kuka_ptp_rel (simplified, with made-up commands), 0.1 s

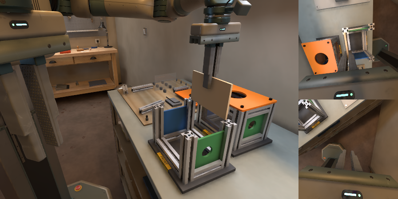R joints 75 57 -69 130 -91 102 -109, 466 -281 273, 0 0 -100, 0 -100 0, 20. L joints 83 22 -80 82 -97 97 10, 682 101 251, 0 0 -100, -75 -66 0, 5. Torso joints 865. Base. Camera 671 -416 422, -30 86 -41, 95 32 -3

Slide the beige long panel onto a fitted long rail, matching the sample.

L: PTP_REL {A1 -0.19, A2 0.13, A3 -0.07, A4 0.16, A5 -0.13, A6 -0.16, A7 0.01}
L: GRIP(0.1)
